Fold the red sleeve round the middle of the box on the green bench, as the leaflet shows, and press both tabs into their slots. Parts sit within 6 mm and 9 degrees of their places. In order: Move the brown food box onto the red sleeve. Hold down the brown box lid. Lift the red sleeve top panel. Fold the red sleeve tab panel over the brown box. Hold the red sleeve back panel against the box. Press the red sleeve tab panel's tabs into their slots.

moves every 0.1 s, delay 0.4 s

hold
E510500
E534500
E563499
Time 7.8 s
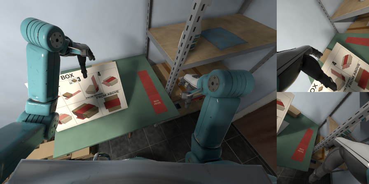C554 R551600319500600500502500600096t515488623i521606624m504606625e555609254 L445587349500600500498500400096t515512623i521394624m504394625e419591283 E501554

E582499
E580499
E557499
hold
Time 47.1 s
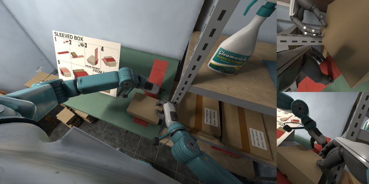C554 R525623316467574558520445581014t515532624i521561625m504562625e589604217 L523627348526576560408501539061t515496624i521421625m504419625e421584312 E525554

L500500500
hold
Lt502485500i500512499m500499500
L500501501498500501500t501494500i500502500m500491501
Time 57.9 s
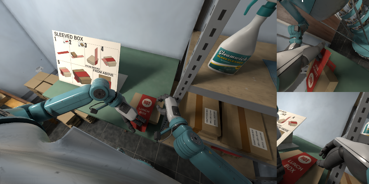C554 R526617319467575558520446581015t515532624i521561625m504562625e591603221 L495629307521595524419502559000t565405580i523420605m505416611e402591287 E525554

R489498513484502494500e488489540
R488499514483501494500
R488499515483501494500
R489499517483502494500
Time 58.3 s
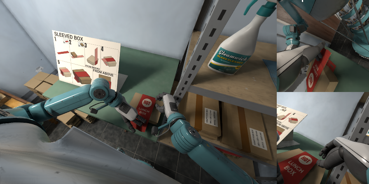C554 R524617321471583548519455587015t515532624i521561625m504562625e588601232 L495629307521595524419502559000t565405580i523420605m505416611e402591287 E525554

R491500521483502494500
R494502526483502494500 L499501499
R497503530483502495500e476472537 L493502493e493499492
R499505531483502495500e480464539 L488504487
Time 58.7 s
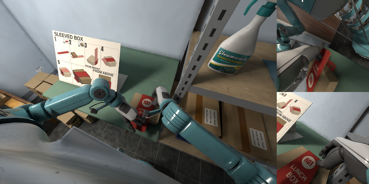C554 R520618326479593530518474595015t515532624i521561625m504562625e583597245 L495629307521595525419502559000t565405580i523420605m505416611e402591287 E525554

R501509531484501495500e480459536 L489507485
R503514529486501495500e477462529 L493509488
R502520516492501497500e484477516 L497511492
R500523502497501499500e496494505 L499512495
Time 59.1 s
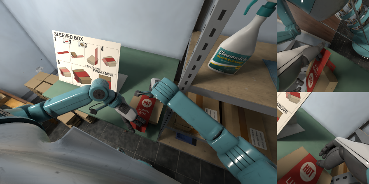C554 R517619336487599505520497598015t515532624i521561625m504562625e572588260 L494629306521595525419503559000t565405580i523420605m505416611e401591286 E525554

R499517495e503501500 L500512499m500499500
R498508494e505501499 L502511503
R498503496501500500500e504500499 L503509506
R500501498 L503507507
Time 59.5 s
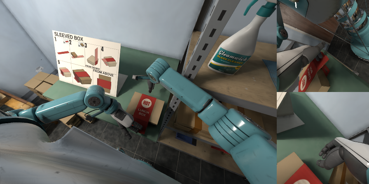C554 R518625346494599485522516596015t515532624i521561625m504562625e564573272 L491632301521595525419503559000t565405580i523420605m505416611e397590281 E525554

L503505507
L502503506
L502501504
hold
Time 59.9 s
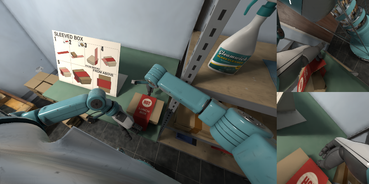C554 R517629344494599486522516596015t515532624i521561625m504562625e565573272 L492637301521595524419503559000t565405580i523420605m505416611e398591280 E525554

L500500500m499501500
hold
hold
L501501503m500501501
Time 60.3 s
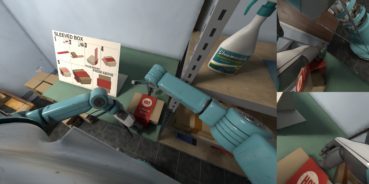C554 R517629343494599486522515596014t515532624i521561625m504562625e565573272 L493638304521595524420503559000t565405580i523420605m505415611e400592282 E525554

L502502506
Rt501499501 L502499505
L501496504
L501495503
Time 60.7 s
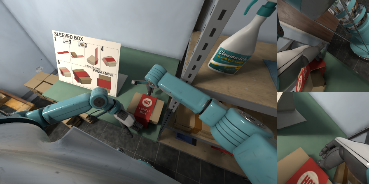C554 R517629343494599486522515596014t515532624i521561625m504562625e565573272 L493638303521595524419503559000t565405580i523420605m504416611e400592282 E525554

L500496503
L500496503m500500499
L501497502
Rt500498500 L501498501
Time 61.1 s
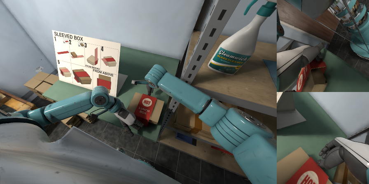C554 R517629343494599486522515596014t515532625i521561625m504562625e565573272 L493638305521595524419503559000t565405580i523420605m505416612e401592283 E525554

hold
hold
hold
Rt500499500
